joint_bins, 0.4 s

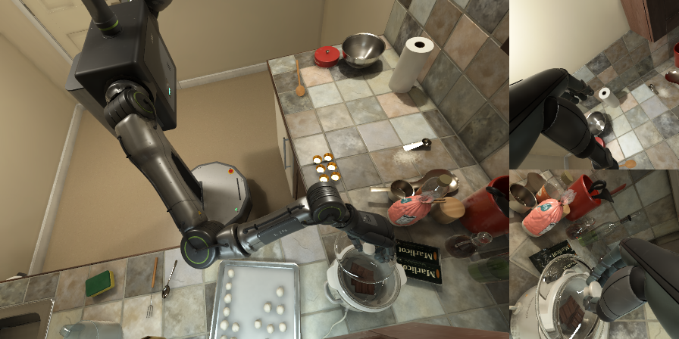R joints 24 63 89 38 -75 4, 665 -711 256, 2 -37 -93, 99 -11 7, 20, tips 17 37 147, 26 71 148, 4 78 150, -15 71 145, -33 73 130. L joints 125 9 29 14 -113 24, 711 -24 803, 0 0 -100, -100 0 0, 114, tips 18 13 147, 25 -124 148, 5 -124 149, -15 -125 145, -33 -123 122. Torso joints 897. Camera 421 -823 992, -3 50 -86, 98 -16 -13

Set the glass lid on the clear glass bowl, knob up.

132 131 105 124 134 129 13 128 128 128 128 128 128 128 128 128 128 128 128 128 128 128 128 128 129 128 127 128 255 128 128 128 128 128 128 128 128 128 128 128 128 128 128 128 128
